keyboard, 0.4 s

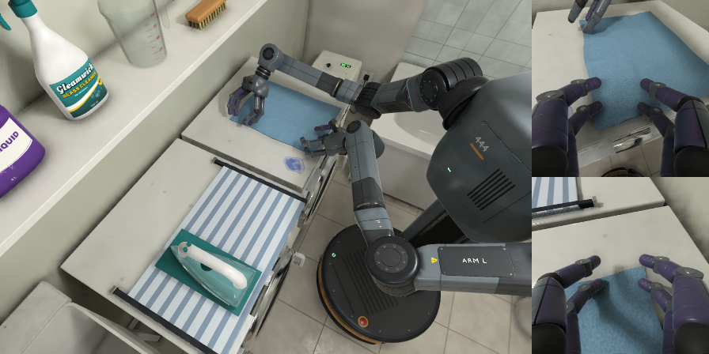R -96 890 876, -47 70 -54, -76 0 65, 61, tips 22 -40 176, 22 40 176, -22 40 176, -22 -40 176. L 192 890 755, -55 59 59, 73 0 68, 61, tips 22 40 176, 22 -40 176, -22 -41 176, -22 39 175. Camera 909, 1 84 54, 100 -1 0

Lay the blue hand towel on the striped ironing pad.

R> d7 f1 s5 x25 thumb 0 11 -2 index 0 -14 -3 middle 0 -14 -3 ring 0 13 -3 L> a3 f1 x20 thumb 0 -9 -2 index 0 12 -2 middle 0 11 -2 ring 0 -12 -2
